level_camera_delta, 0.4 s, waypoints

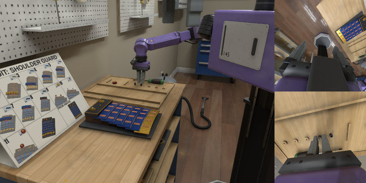R 25 424 1268, 0 100 0, -93 0 36, 15. L 95 28 522, 0 100 0, -36 0 93, 94. Base. Camera 462, 0 36 93, 100 -1 0

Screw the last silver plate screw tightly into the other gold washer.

R500503500500500500500 L500500500 B500500500
